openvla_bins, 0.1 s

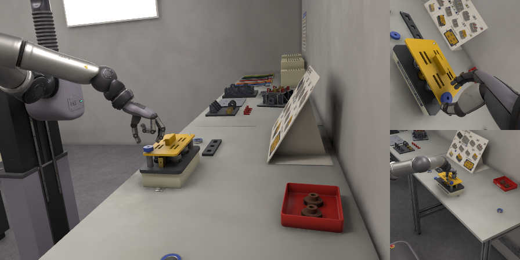R -131 25 912, 8 96 25, 100 -7 -4, 41, tips 12 12 104, 20 66 105, 5 66 105, -8 33 55. Base. Camera 380, -8 -96 -25

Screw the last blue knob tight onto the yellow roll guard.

134 121 144 128 122 127 132 128 128 128 128 128 128 128 128 128 128 128 128 128 128 128
